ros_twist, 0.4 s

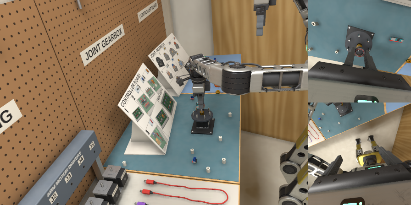R 274 54 440, 0 0 -100, 0 -100 0, 110. L 506 129 124, 0 -1 -100, 17 -99 0, 28. Base. Camera 211 1042 728, 44 -75 -50, -90 -41 -18

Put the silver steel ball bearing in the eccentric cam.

right_twist: {linear: {x: 0.000, y: 0.000, z: 0.000}, angular: {x: 0.00, y: 0.00, z: 0.00}}
right_gripper: {position: 0.110}
left_twist: {linear: {x: 0.002, y: 0.004, z: -0.023}, angular: {x: 0.00, y: 0.00, z: 0.00}}
left_gripper: {position: 0.000}
cmd_vel: {linear: {x: 0.000, y: 0.000}, angular: {z: 0.000}}
